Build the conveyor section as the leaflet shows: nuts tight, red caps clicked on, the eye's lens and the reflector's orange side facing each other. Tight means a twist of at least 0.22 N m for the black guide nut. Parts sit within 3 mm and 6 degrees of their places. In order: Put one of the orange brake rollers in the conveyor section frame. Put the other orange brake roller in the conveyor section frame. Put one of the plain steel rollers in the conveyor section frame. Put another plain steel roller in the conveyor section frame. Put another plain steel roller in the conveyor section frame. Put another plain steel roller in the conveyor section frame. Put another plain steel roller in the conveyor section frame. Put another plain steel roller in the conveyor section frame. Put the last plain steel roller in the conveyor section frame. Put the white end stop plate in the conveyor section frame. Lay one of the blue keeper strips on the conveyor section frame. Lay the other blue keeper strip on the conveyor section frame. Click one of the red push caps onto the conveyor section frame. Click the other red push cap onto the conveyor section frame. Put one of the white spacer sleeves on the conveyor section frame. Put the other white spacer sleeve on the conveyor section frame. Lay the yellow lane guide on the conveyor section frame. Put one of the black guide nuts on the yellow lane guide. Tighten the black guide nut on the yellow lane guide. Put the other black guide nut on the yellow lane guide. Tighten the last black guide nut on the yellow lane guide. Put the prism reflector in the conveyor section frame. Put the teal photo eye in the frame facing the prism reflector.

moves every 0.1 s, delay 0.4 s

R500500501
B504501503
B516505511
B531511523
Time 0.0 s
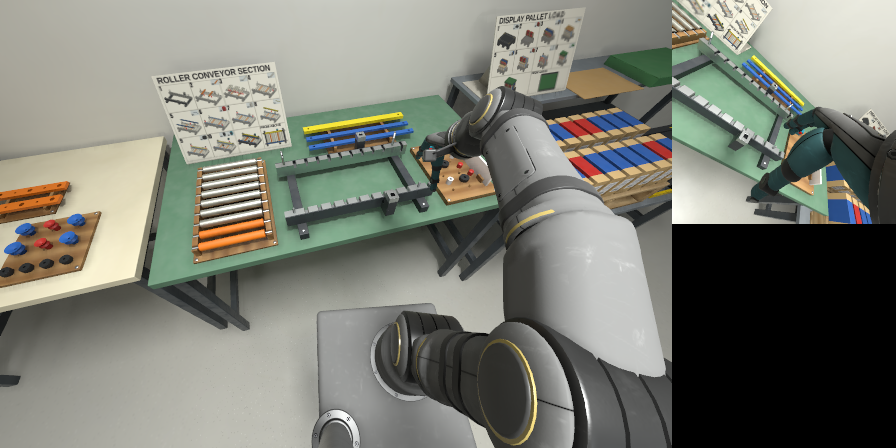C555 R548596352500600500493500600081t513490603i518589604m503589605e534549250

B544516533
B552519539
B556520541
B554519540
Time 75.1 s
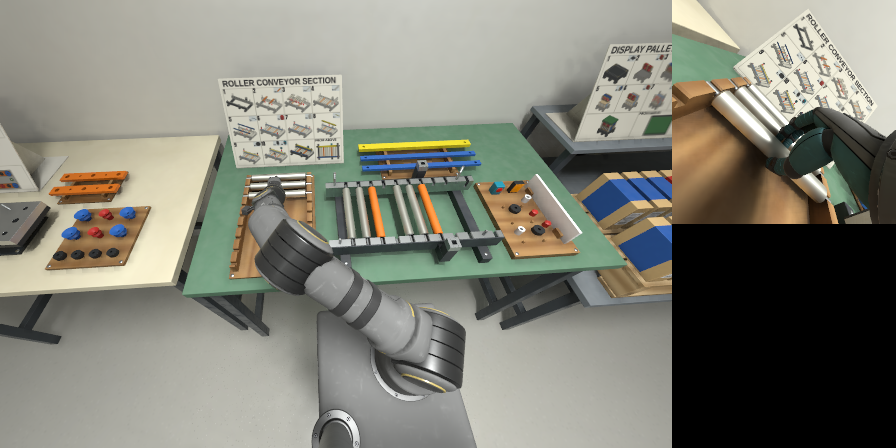C555 R449659391498594534493466594022t513522604i520556606m505557605e484581292

R501472500500501500500t501513497
R505467499500503500500
R517462496499509500500
R533458492498516500500
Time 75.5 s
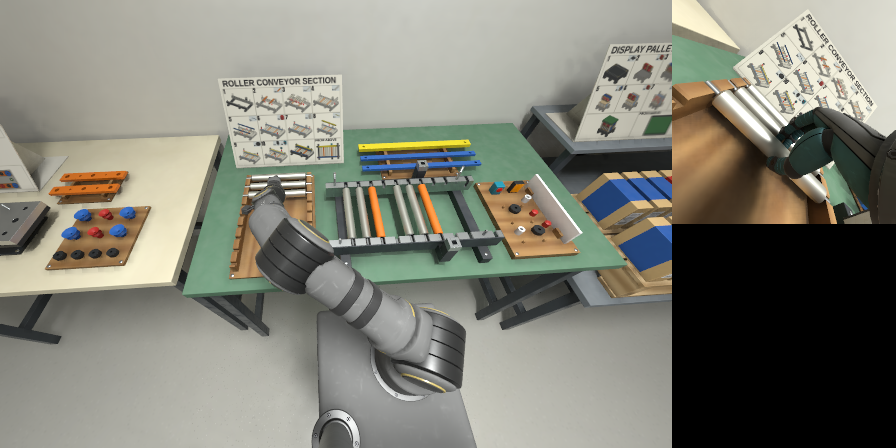C555 R449658391498594534493466594020t513523604i520556605m505556605e484580292

R551458487497525500500
R563460484496531500500
R570466482495535501500
R573470482495537501500
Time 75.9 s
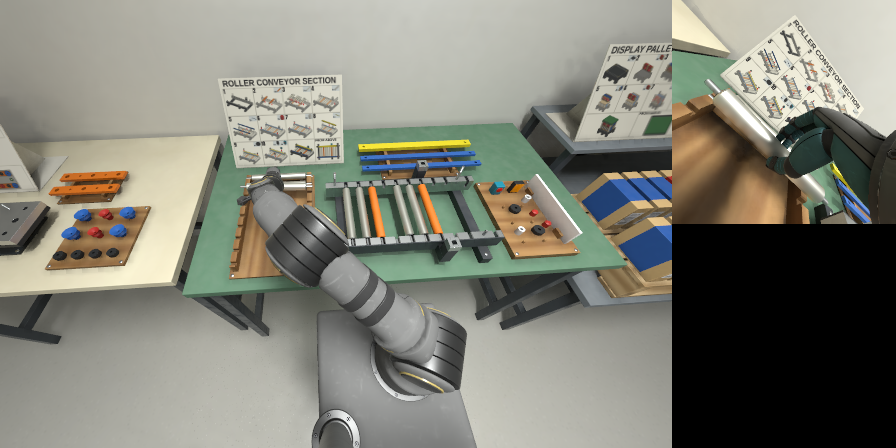C555 R452647390499594534498466594020t513523604i520556605m505555605e489573292

R575476482495538501500
R575479482495538501500
R575484481496538502500
R576488482496538503500
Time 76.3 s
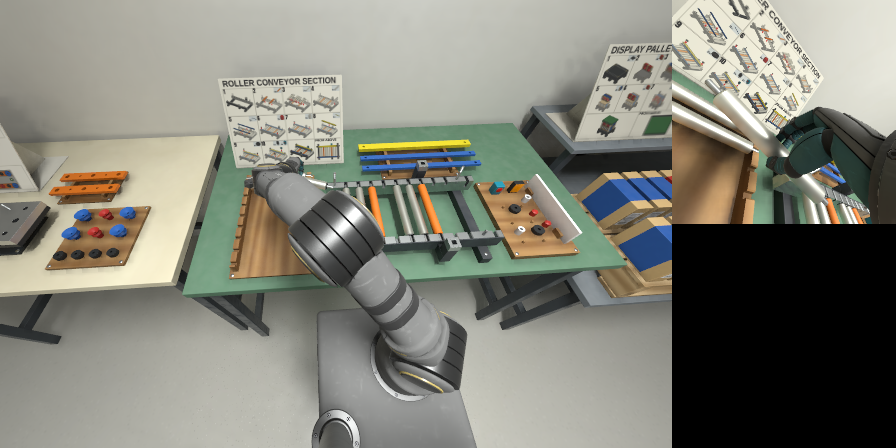C555 R472634385509595529530470590020t513523604i520556605m505555605e498563288

R576493482497538503500
R576497482497538503500
R576505482497538503500
R575514482498537504500
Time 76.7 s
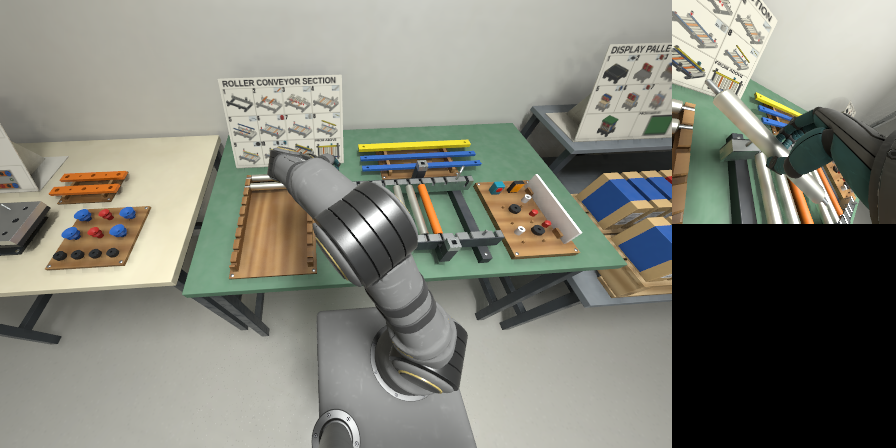C555 R496628379516597518566475571020t513523604i520556605m505555605e506557286

R568529484498534503500
R557540486499529503500
R539543491499520502500
R522537495
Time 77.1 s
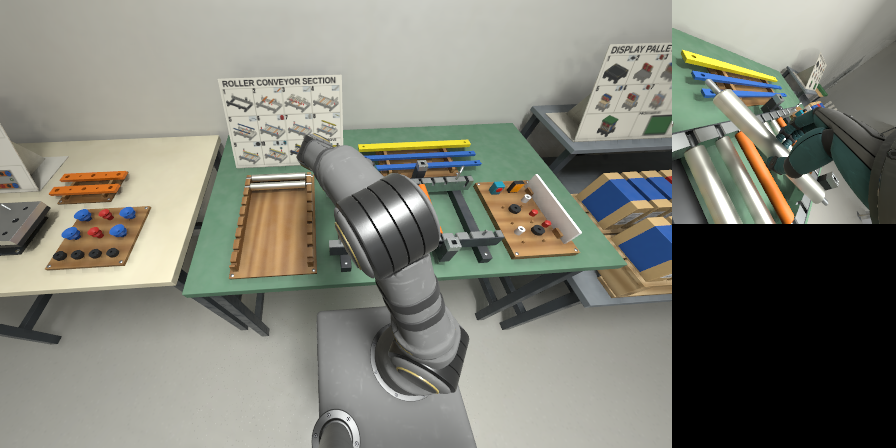C555 R521628372518598507591481538020t513523604i520556605m505555605e511555287

R510524497500504500500
hold
hold
hold
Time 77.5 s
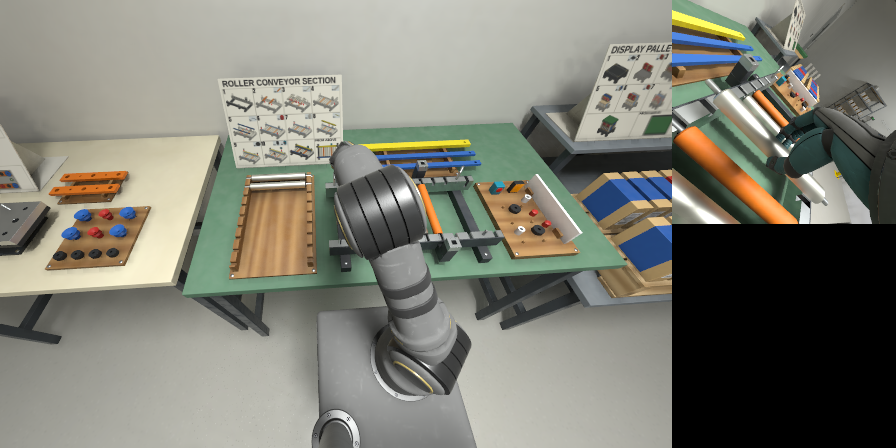C555 R537639368516599501598484510020t513523604i520556605m505555605e510558294

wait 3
R500499500
hold
hold
R500506501499500500500
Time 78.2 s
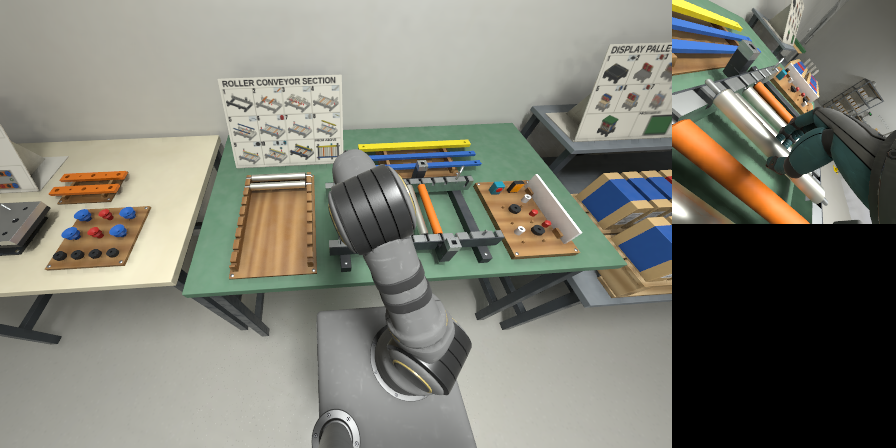C555 R540645367516599501599484506020t513523604i520556605m505555605e509560296

R500513501
R501518501
R501517501
R501511500
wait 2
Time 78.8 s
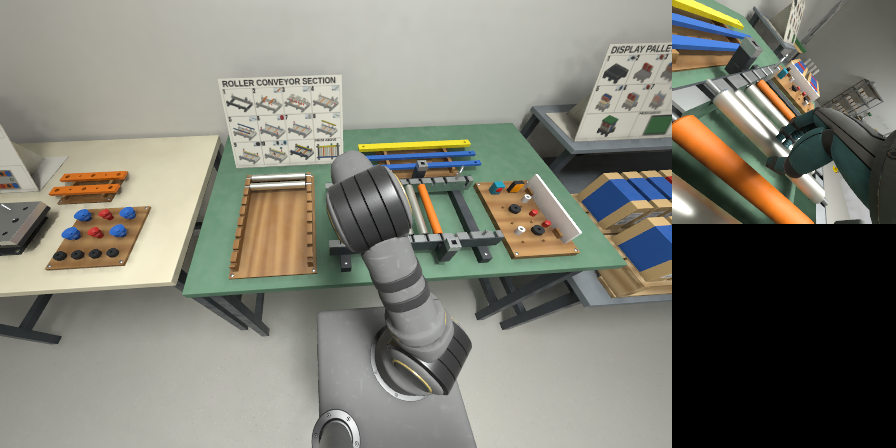C555 R539646367516599500599484507020t513523604i520556605m505555605e508561297

Ri500495499m500492497
hold
hold
R500500500t500507498i499497499m500496498
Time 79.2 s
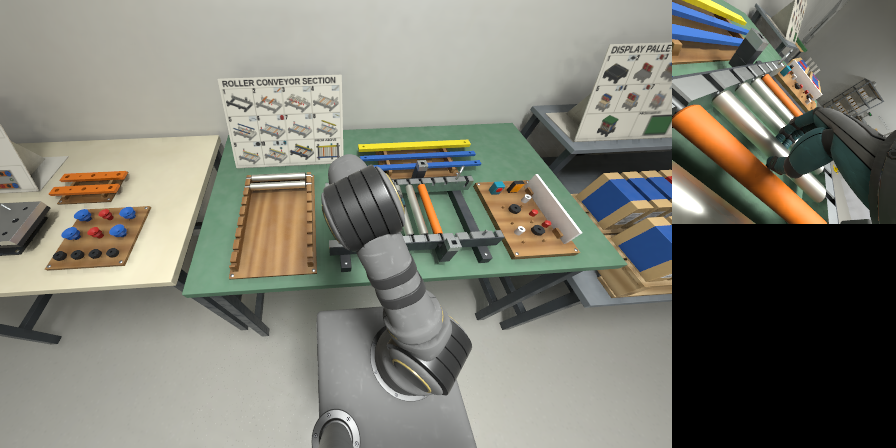C555 R540651367516599500598484507020t513523604i520555605m505556605e507563299

Rt499500500i499500500m499500500
Rt500499500i500501500m500501500
Rt500498500i500502500m500501500
Rm500501500
Rm500501500
R501496501t500498500
R501487501i500499500
R499479501500498500500
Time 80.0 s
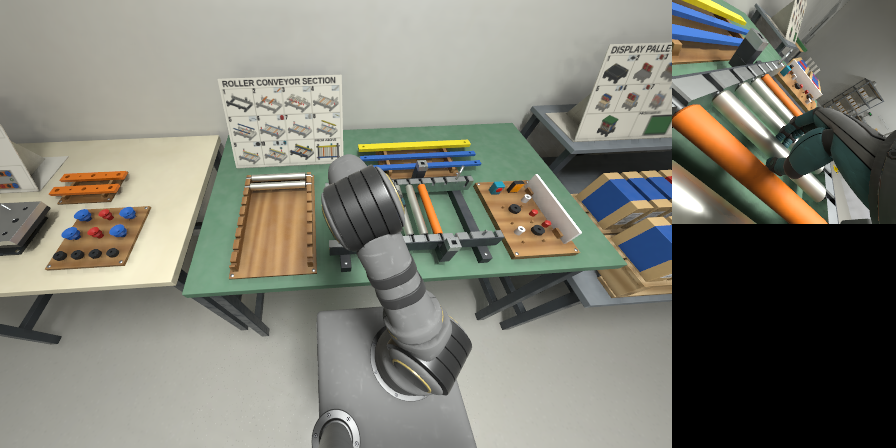C555 R539651367516599500599484507023t513522605i520558605m506557606e507563299

R495473502500497500500m500501500
R482471507500491499500i500501500
R465471513500483498500
R448472519501474497500
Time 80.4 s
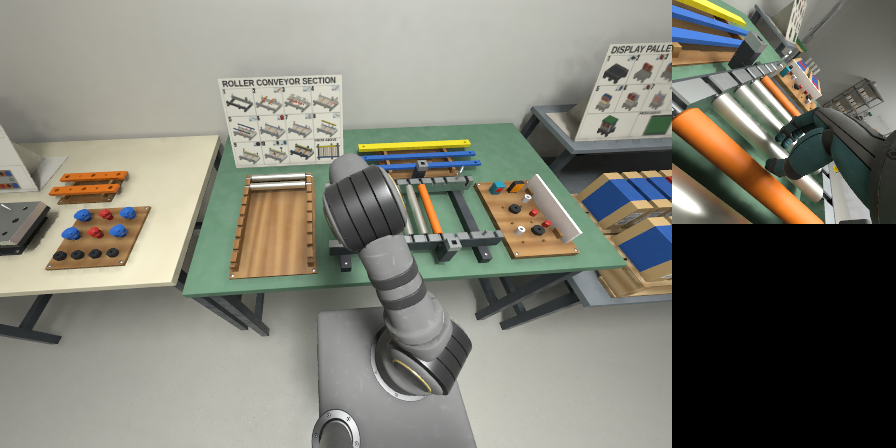C555 R539650367516599500599484507025t513521604i520558605m506558606e507563299

R437475522501469496500
R431479525502466496500
R428483526502464496500
R428486526503464497500
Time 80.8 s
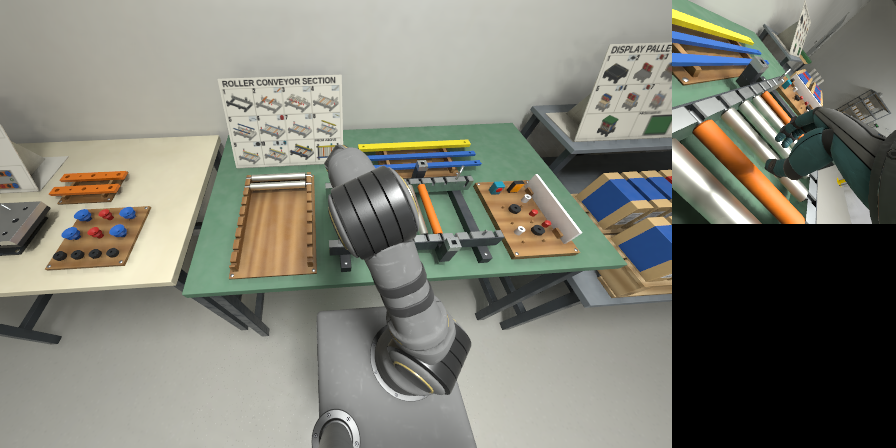C555 R532639370517599502597483519026t513520604i520558605m506559606e509559295

R428489525503464497500
R428492525504464498500
R428496526504464498500
R429499526504464499500
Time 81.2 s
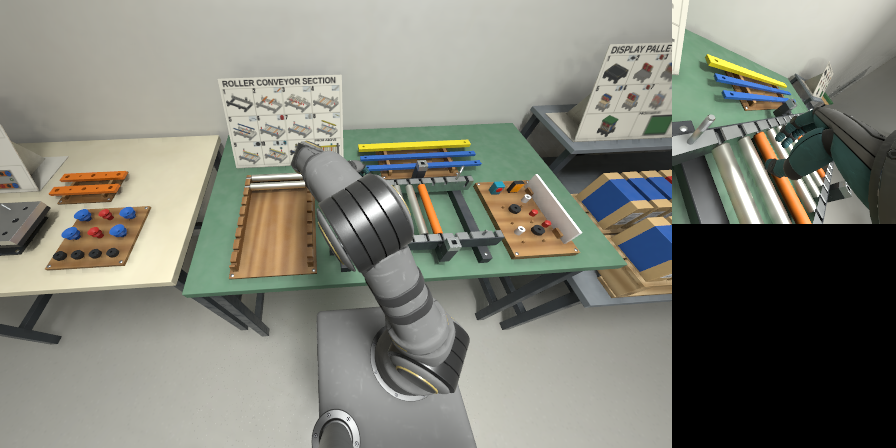C555 R513633377519598510584479549026t513520604i520558605m506559606e506559291

R429504526504464499500
R430511526505464500500
R431519526505464500500
R436529524504466500500
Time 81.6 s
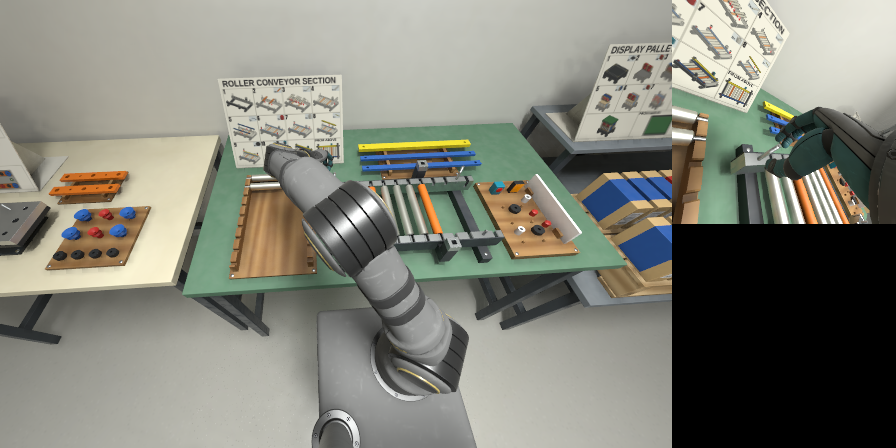C555 R485630387516596522553473581026t513520604i520558605m506559606e502561291

R446541521504471501500
R461545516503479501500
R478543510502487502500
R490531505
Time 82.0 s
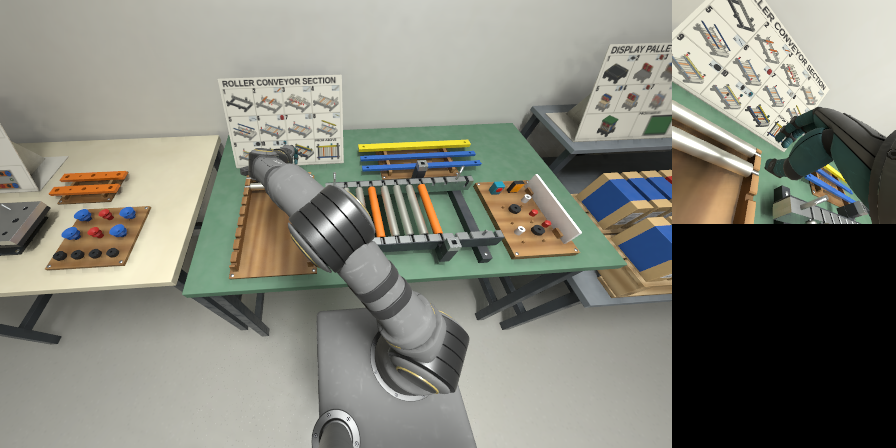C555 R461633396507595531516469594026t513520604i520558605m506559606e497567294

R498518502
hold
hold
R501500500500500500500
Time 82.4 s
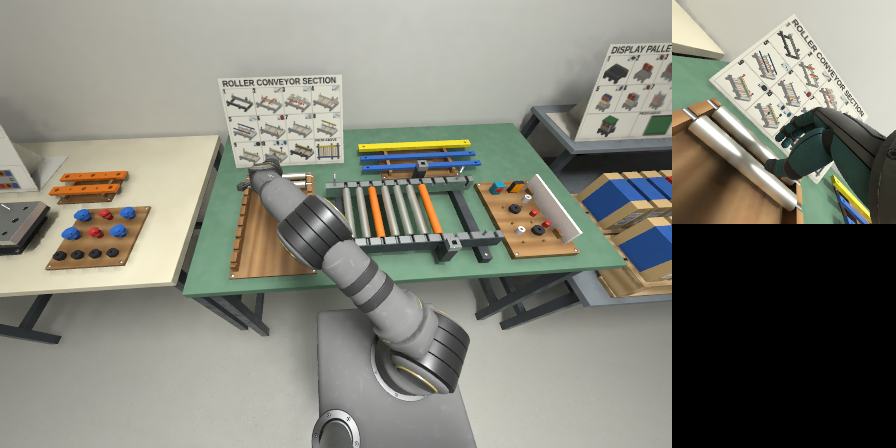C555 R449646401499594534495466594026t513520604i520558605m506559606e491578300

hold
R501500500t500497500i500503500m500502499
R502505501
R502511501500499500500t500498500m500502500
R502516501
R501518500
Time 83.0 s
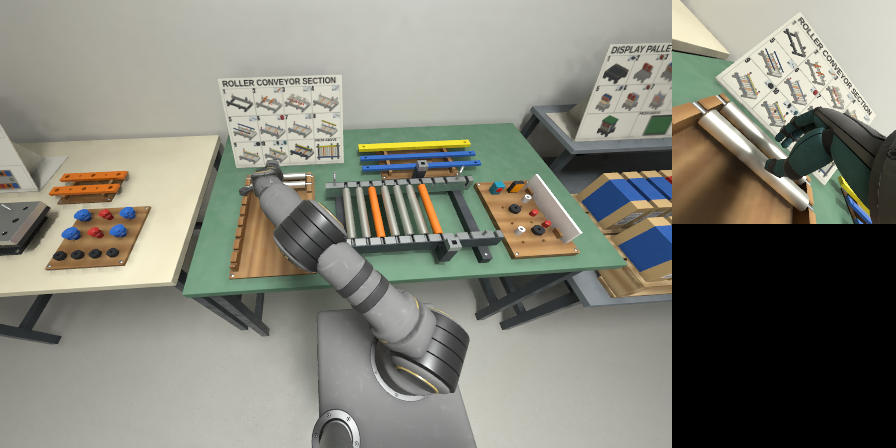C555 R448650401498594534493466594026t513520604i520558605m506559606e489580300

R501516500
R501514500
R501509500
R501505500
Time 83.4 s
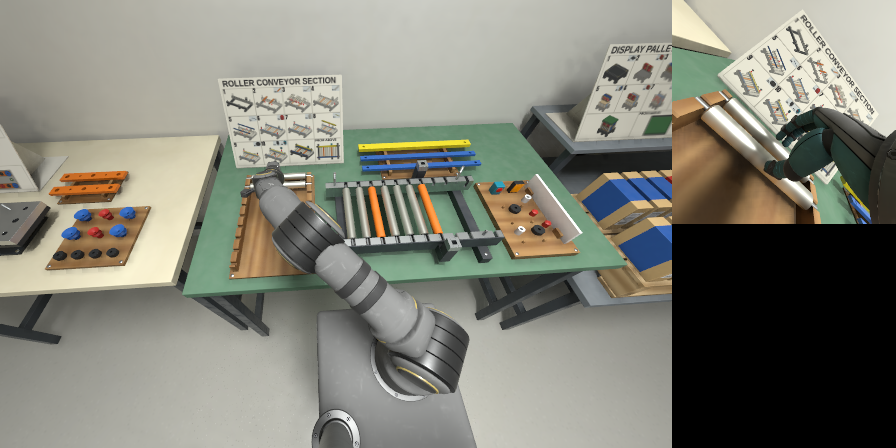C555 R448653401498594534493466594031t513518604i520561605m506561605e488582300

hold
hold
hold
Rt500505500i500496500m500495500
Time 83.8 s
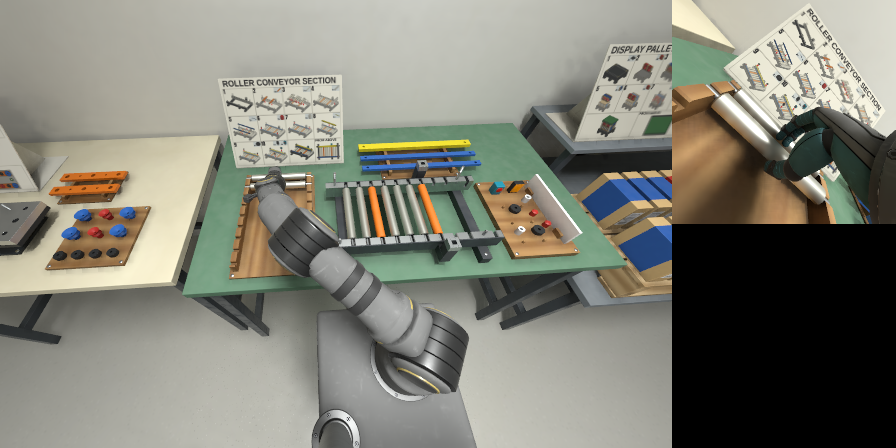C555 R448658401497594534493466594031t513518604i520561605m506561605e486585300

hold
Rt500505500i500496500m500495500
Rt500505500i500496500m500494500
Rt500499500i500496500m500499500
Rt500501500i500501500m500498499
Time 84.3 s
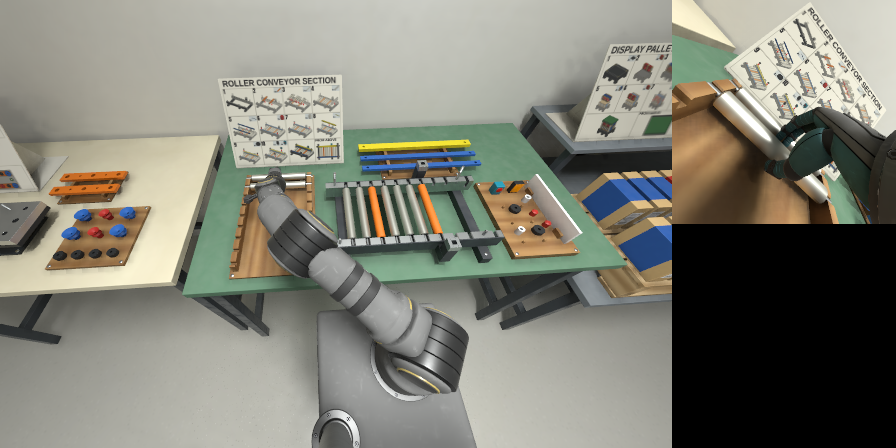C555 R448659401497594534493466594030t513518604i520561605m506561605e486586300

Rt500506498i500499499m500497498
Rt501512497i500497499m499494498
Rt501515496i499494499m499493498
hold
Rm500492497
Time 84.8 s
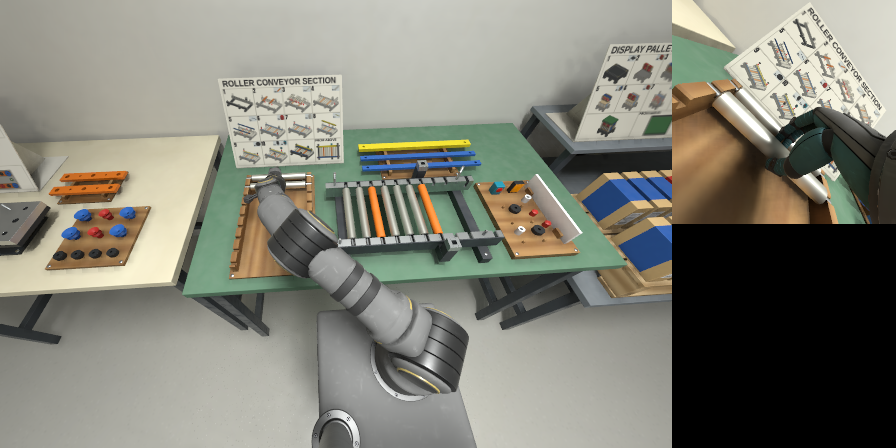C555 R448659401497594534493466594023t513521605i520557605m506556606e486586300

hold
R501495500
R501486500
R501477500
R502470500
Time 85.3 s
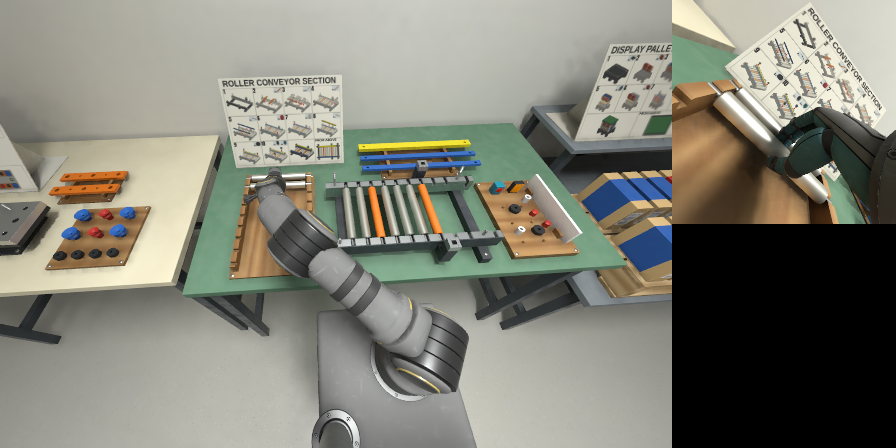C555 R448659401497594534493466594020t513524604i519556605m505556605e486586300

R506463497499502500500
R514454492499505500500
R528450485498509500500
R543451476497514500500
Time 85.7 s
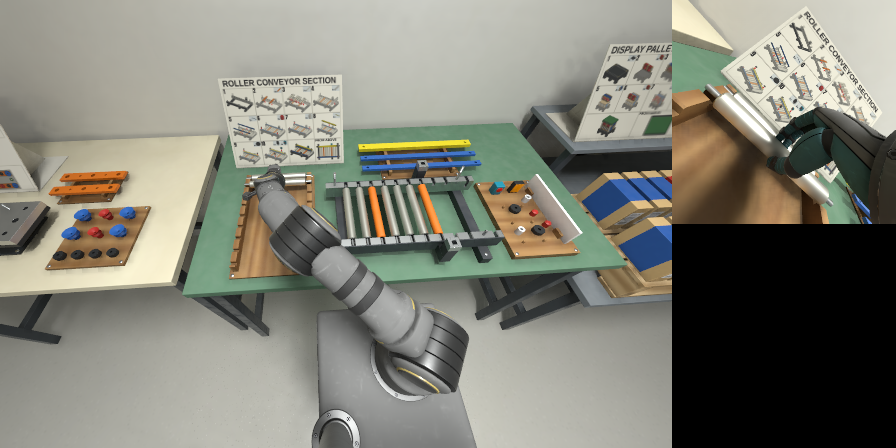C555 R448655401498594534493466594020t512523604i519556605m506556605e487584300

R557458470495519500500
R566466467494522500500
R571475467494524500500
R574482467494525500500
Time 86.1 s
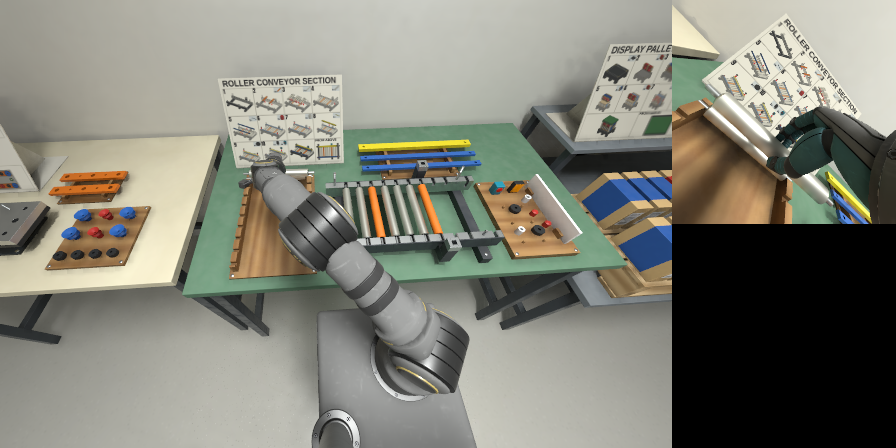C555 R453640398499594533499467594020t513523604i519556605m506556605e493574298

R576487469494526501500
R578490471494527502500
R580494474494527502500
R581497476494528502500
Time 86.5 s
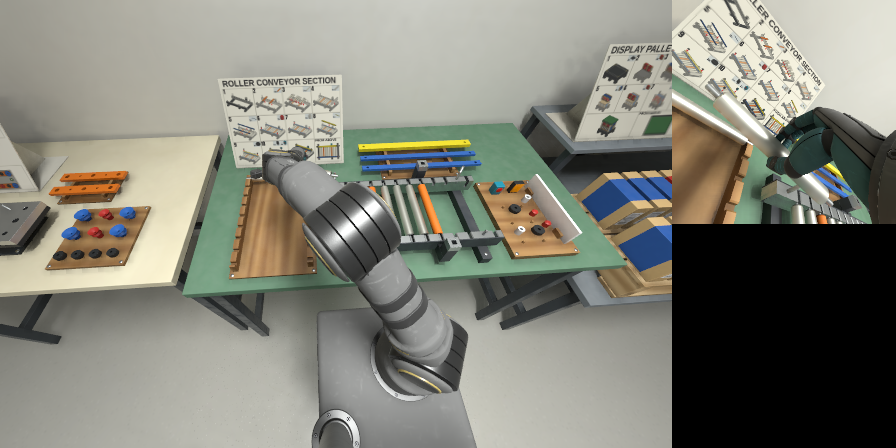C555 R474629388506596527522472594020t513523604i519556605m506556605e503560289

R582499479494528503500
R582502481495528503500
R583504484495528504500
R584507487495529504500
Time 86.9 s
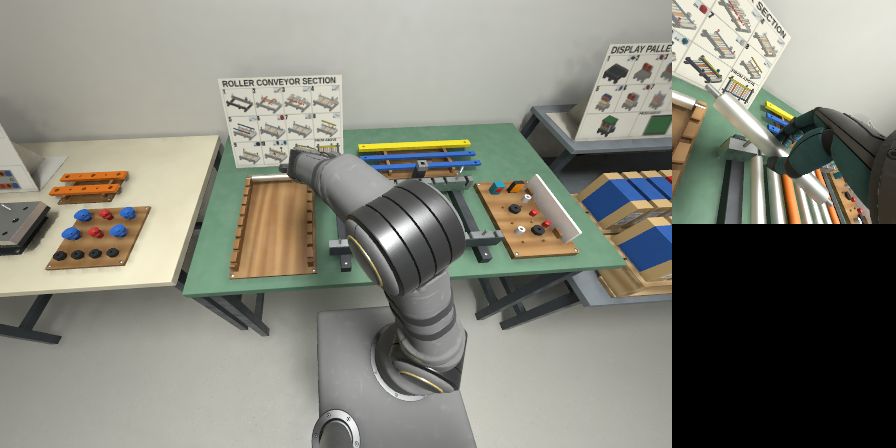C555 R500626378510598519549479585020t513523604i519556605m506556605e514552282

R584509491496529505500
R583511494496528505500
R582514497497528505500
R582517499497528505500
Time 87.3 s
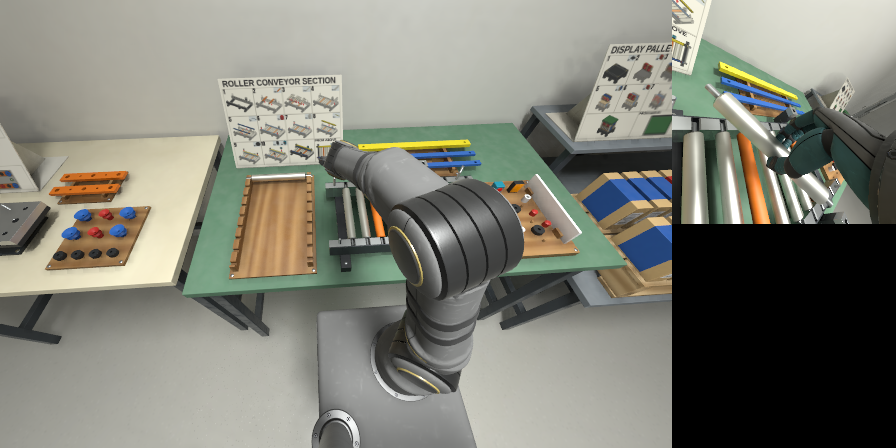C555 R527627371510599510574486566020t513523604i519556605m506556605e523549280

R579522502498527505500
R575527504499526505500
R562530505499521504500
R544529504500515503500
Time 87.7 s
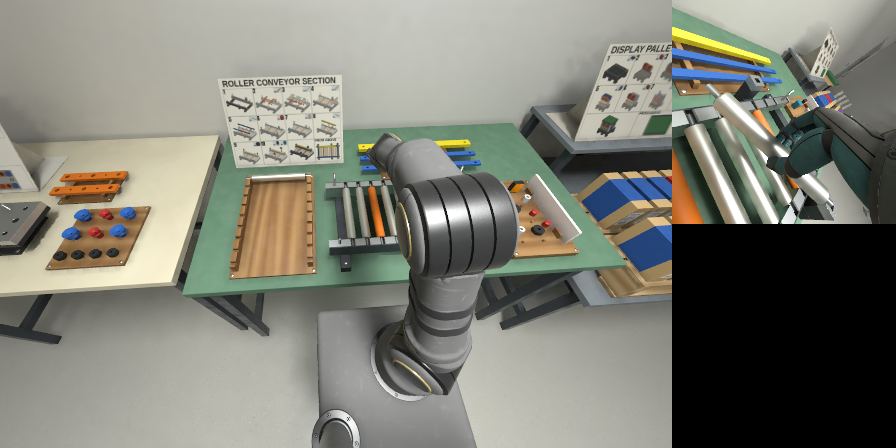C555 R554631369506600502592493539020t513523604i519556605m506556605e525550284

R526523503500508501500
hold
hold
hold
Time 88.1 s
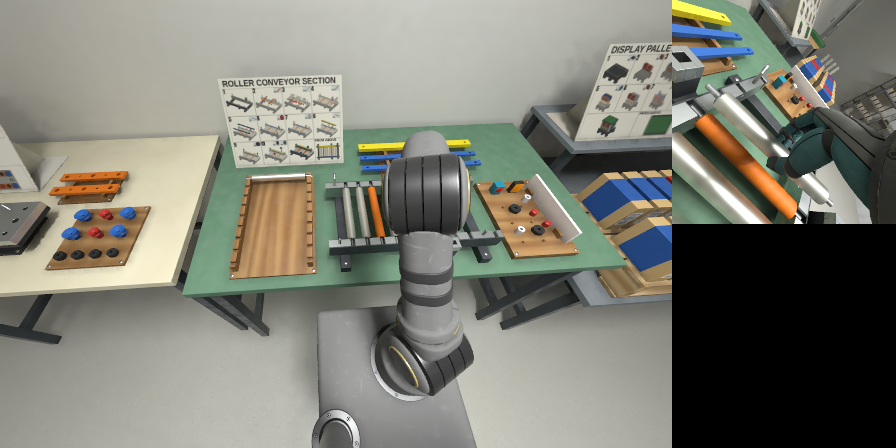C555 R577640370501600499599499512020t513523604i519556605m506556605e524556299

hold
R500504500502500500500
R500508500
R500512499502500501500
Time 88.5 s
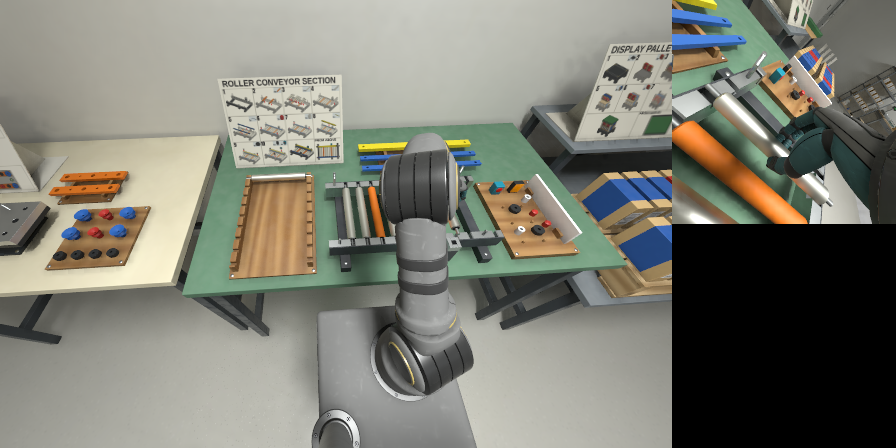C555 R581645370500600499600500507020t513523604i519556605m506556605e525560305

R500512500
R501512500
R501510500
R500507500
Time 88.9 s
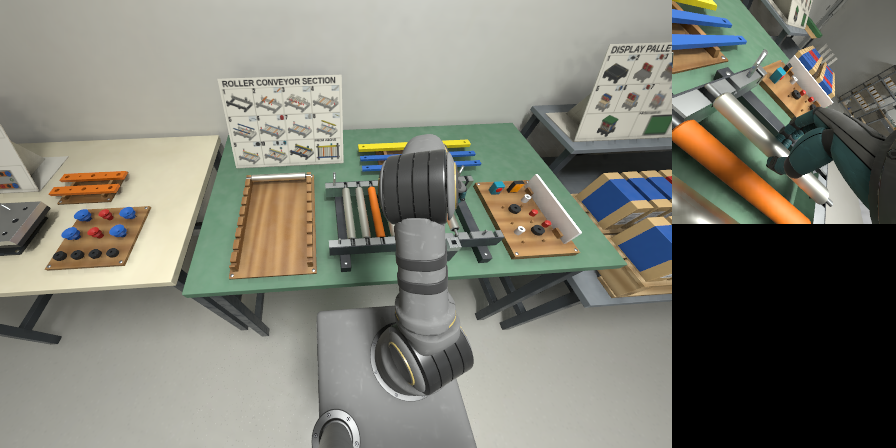C555 R582646371500600501600500507020t513523604i519556605m506556605e524560305

R500504500
hold
hold
hold
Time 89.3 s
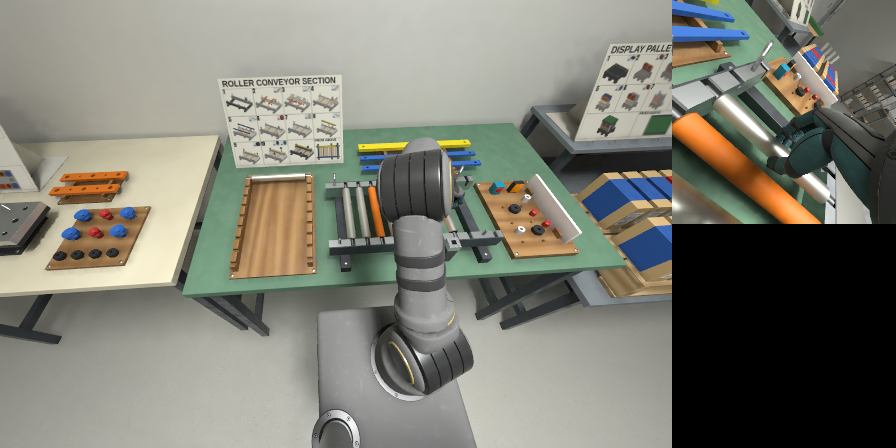C555 R582650370500600501600500507020t513523604i519556605m506556605e524562307

Rt501506498i500497499m500497499
Rt500499500i500499500m500499500
Ri500501500m500501500
Rt500499500i500502500m500502500
Rt500498500i500503500m500502500
Rm500502500
hold
Rt500499500m500501500
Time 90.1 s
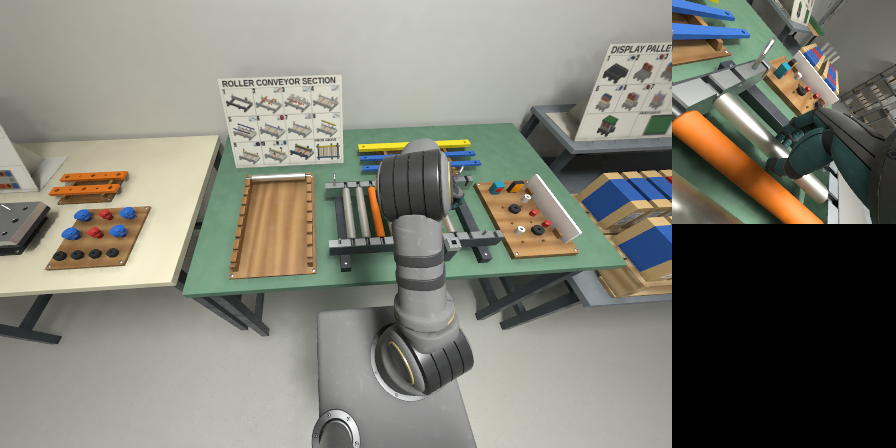C555 R582651370499600502600500507022t512522604i520556605m506556606e524562307

R500495500
R500487500
R497477501500498500500
R491469503500496499500
R477464507500492498500
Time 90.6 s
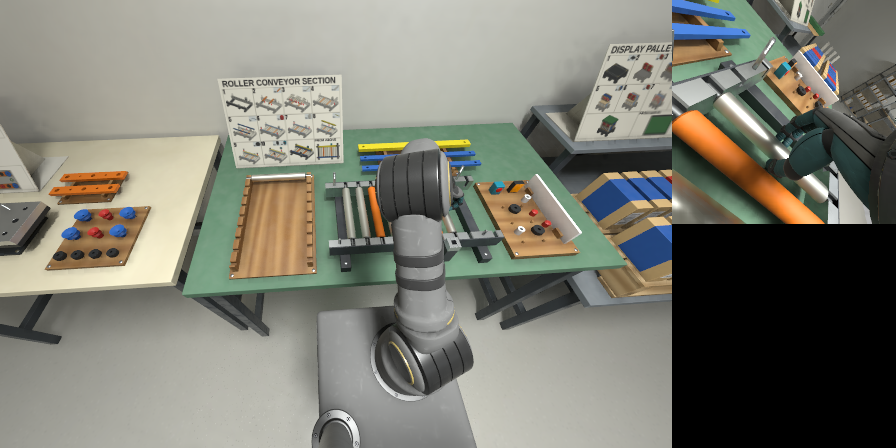C555 R582651370499600502600500507027t512520604i520559605m506559606e524562307

R459463513500487497500
R443466518500481496500
R433472521501478495500
R428477522501476495500
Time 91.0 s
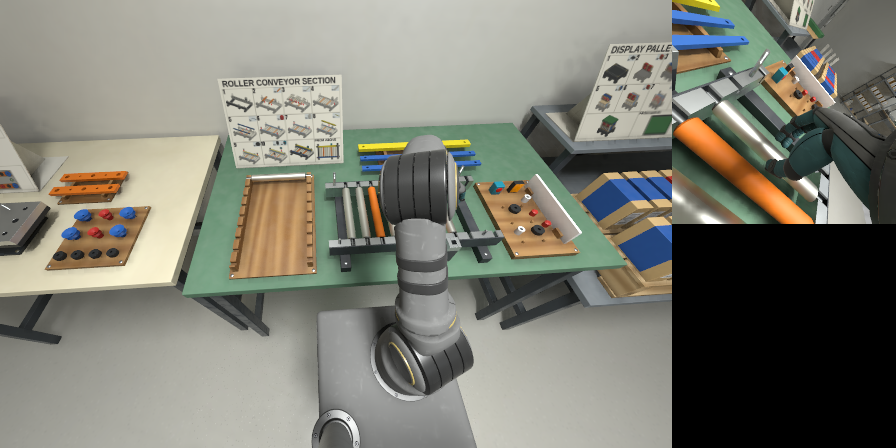C555 R581645371500600502600500509027t512520604i520559605m506559606e524559304

R426482522502475495500
R425485522502475495500
R424489522503475495500
R424491523503475495500
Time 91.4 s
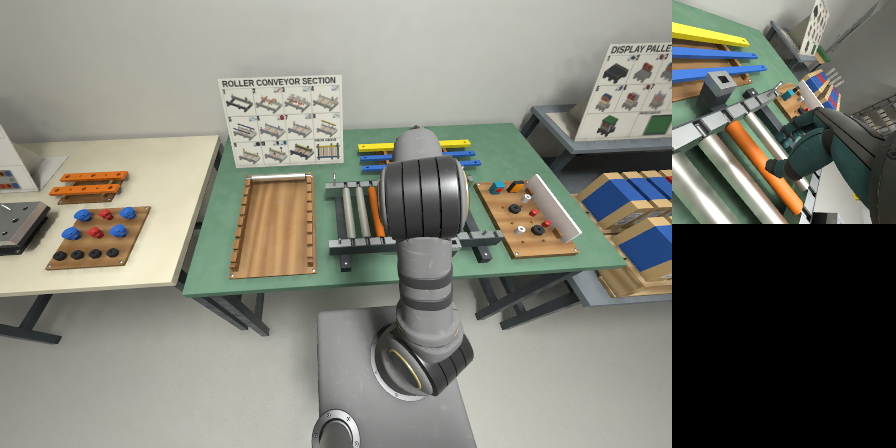C555 R565634376504600502596496527027t512520604i520559605m506559606e522555296

R424494523503474496500
R424495523504474496500
R424497522504474497500
R424500522505474497500
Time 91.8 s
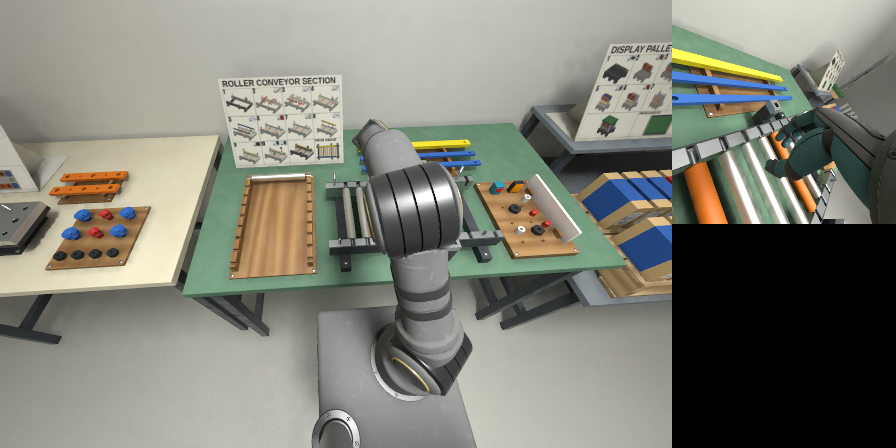C555 R543628382508600506586490550027t512520604i520559605m506559606e517554292

R425502522505475497500
R425504523505475497500
R425506523505475498500
R426510523505474498500
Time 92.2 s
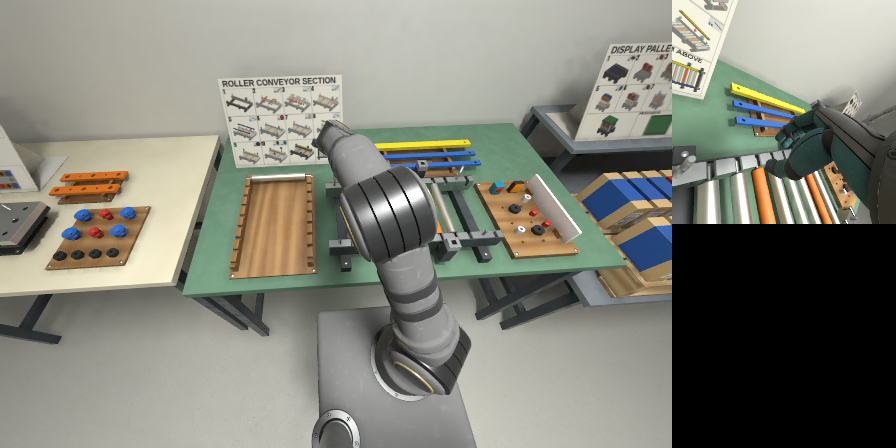C555 R514626391511598513565483574027t512520604i520559605m506559606e511557292

R427514522506474499500
R428519522506475499500
R430524522506476500500
R436532520505478500500
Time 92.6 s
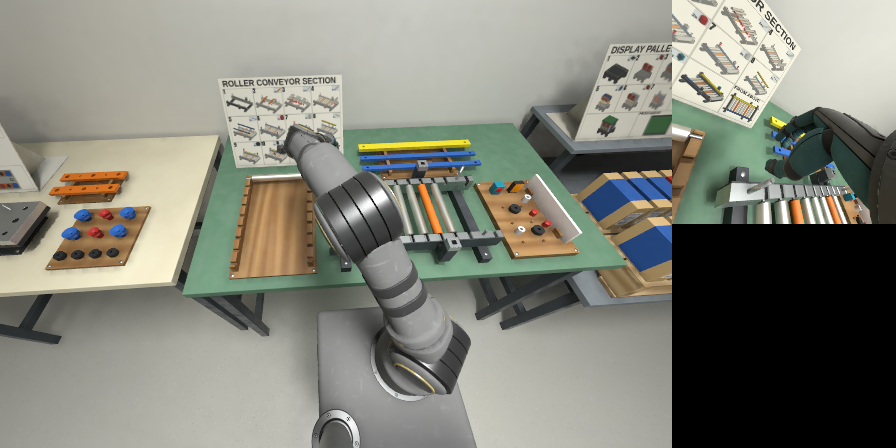C555 R492627398510597520543477587027t512520604i520559605m506559606e504562296

R445541518505480501500
R459544514504485501500
R475540509503490501500
R488529505
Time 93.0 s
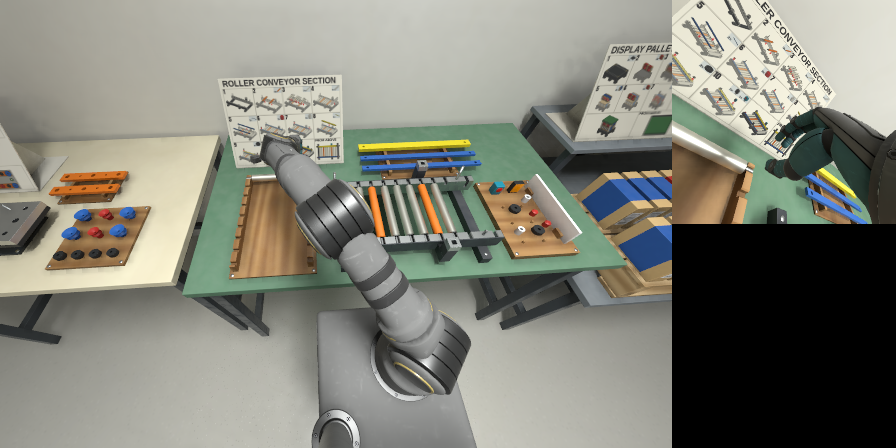C555 R467632405506596528516471594027t512520604i520559605m506559606e497572302

R497516502
hold
hold
hold
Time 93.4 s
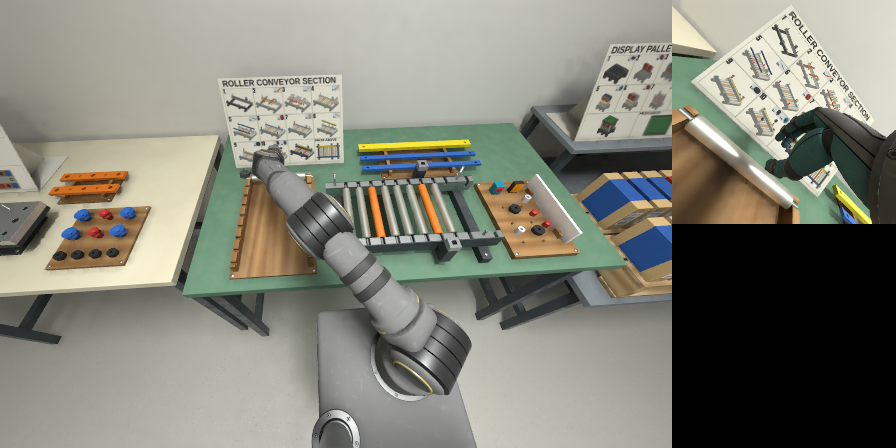C555 R448646411499594534495466594027t512520604i520559605m506559606e492585307

hold
hold
R501506500t501498500i500502500m500502499
R502512500
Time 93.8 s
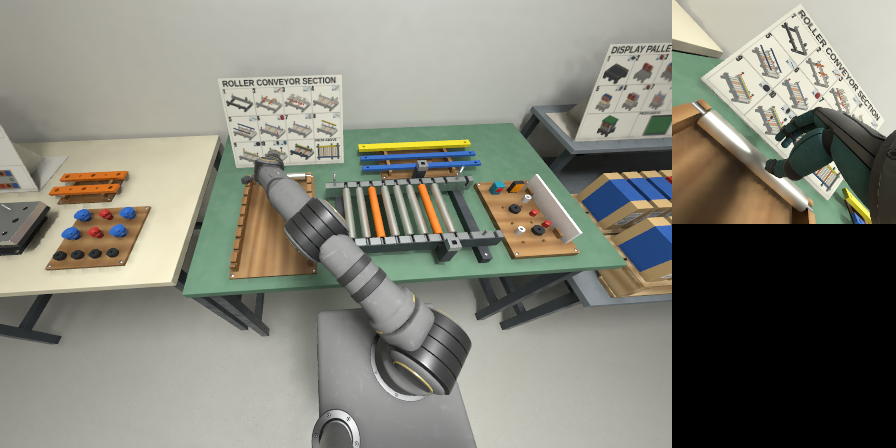C555 R447650412498594534493466594027t512520604i520559605m506559606e491588308

R502517500m500502500
R502517500t500499500
R502516500
R501515500
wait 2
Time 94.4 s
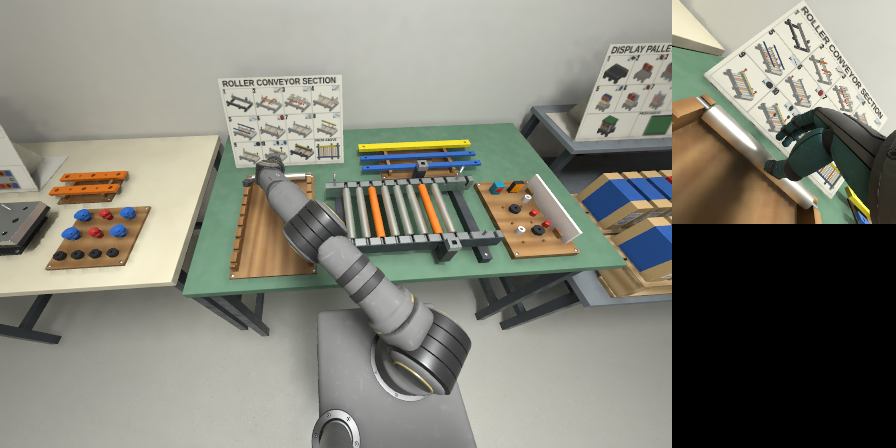C555 R447653412498594534493466594031t513518604i520561605m506561605e490590308

hold
R501500500
hold
hold
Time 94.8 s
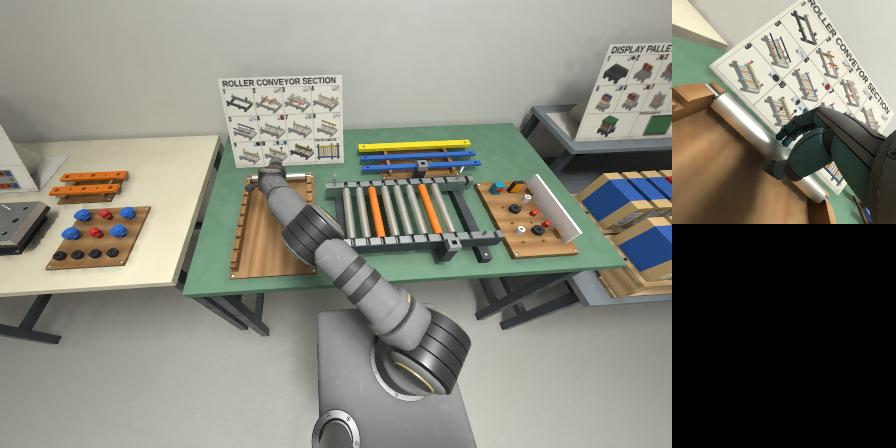C555 R447658412498594534493466594031t513518604i520561605m506562605e489593308

Rt500505500i500495500m500495500
hold
Ri500495500m500494500
Rt500504500i500495500m500494500
Rt499500500i500499500m500499500
Rt500506498i500497499m499497498
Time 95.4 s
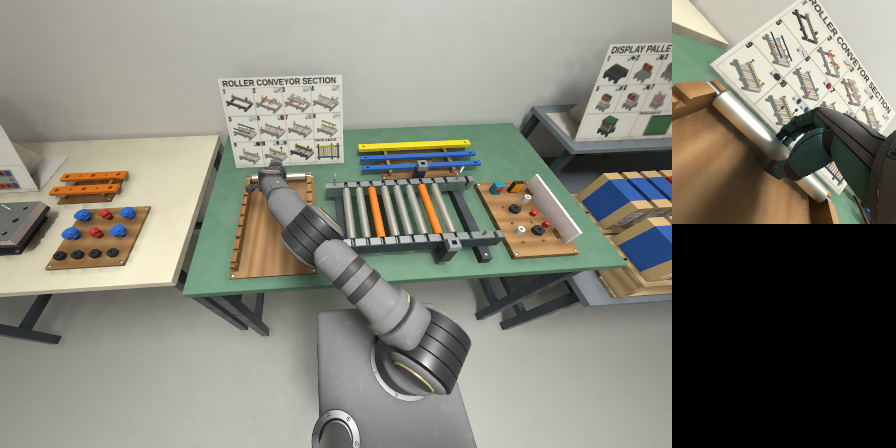C555 R447659412498594534493466594027t513520604i520559605m506559606e488593308

Rt501511497i500496498m499496497
Rt501514496i499494498m499494497
Rt501512497
Rt501512497i499494499m500494498
R501494500
R501485500
R501476500
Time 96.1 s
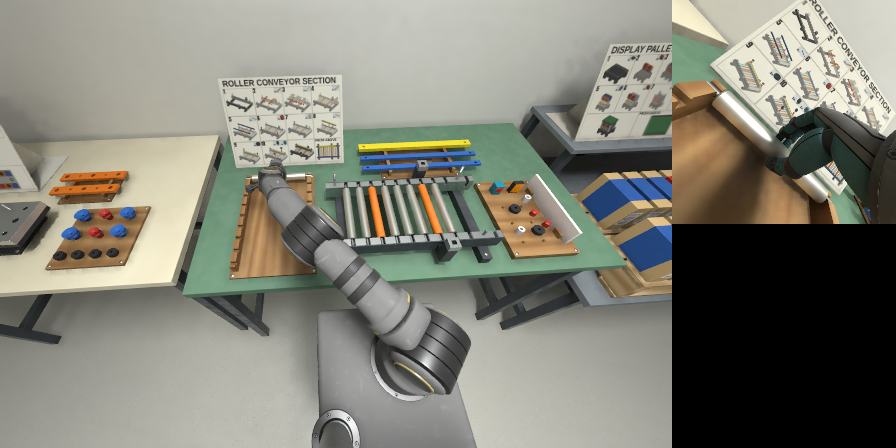C555 R447659412498594534493466594021t513523604i520556605m505556605e488593308

R501470500
R506463499499501500500
R515454496498504500500
R530449492498509500500
R545448487497514500500
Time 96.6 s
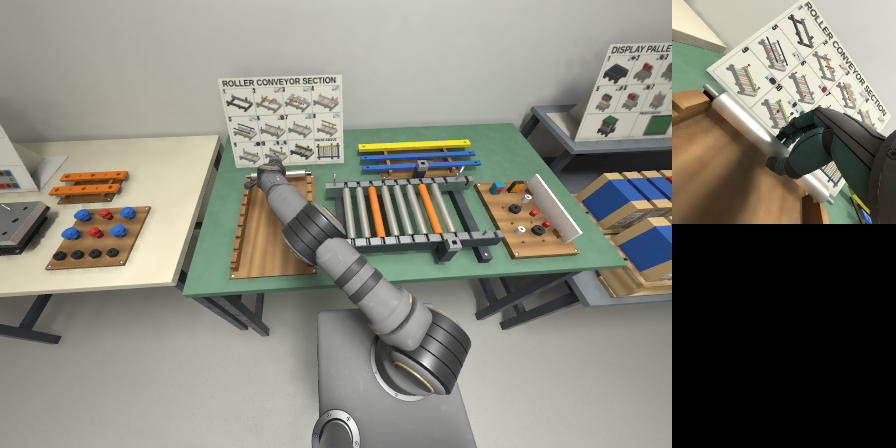C555 R447656412498594534493466594020t513523604i520556605m505556605e489591308

R559455484496518500500
R569462481495522500500
R575471480494524501500
R577477479494525501500
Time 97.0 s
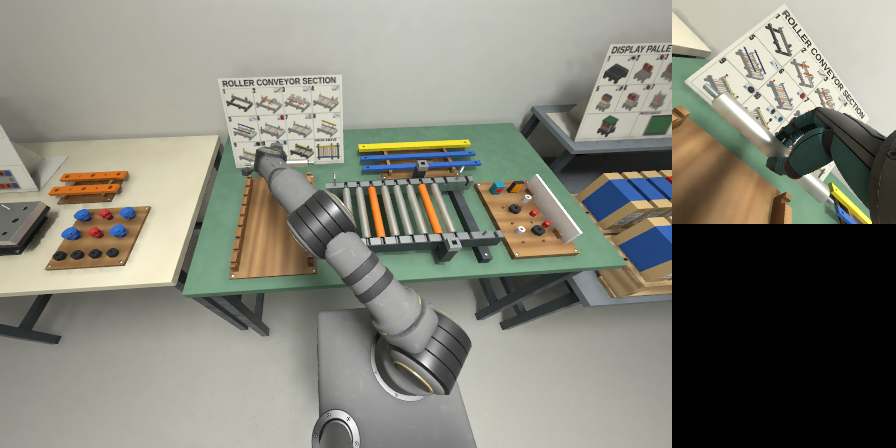C555 R453640410500594533499467594020t513523604i520556605m505556605e493582306

R580482479494525501500
R581486479494525501500
R581490478494525502500
R581493478495526502500
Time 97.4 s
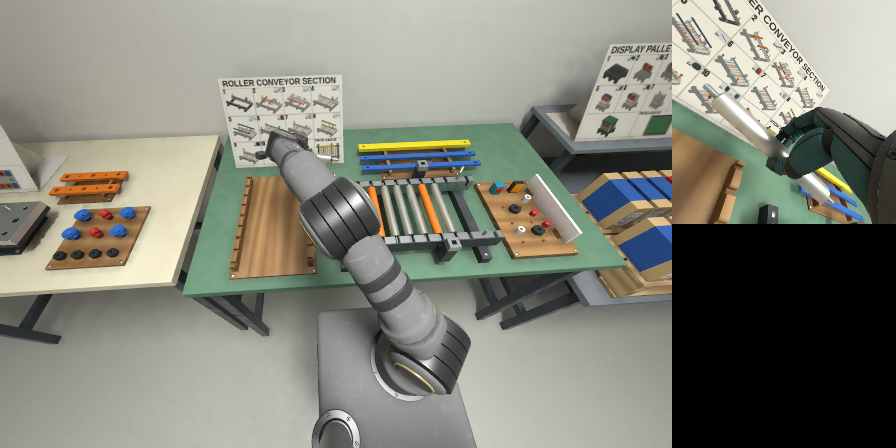C555 R472629405505596528519471594020t513523604i520556605m505556605e500568299

R582495478495526503500
R582498479495526503500
R582500479495526503500
R582503479496526503500
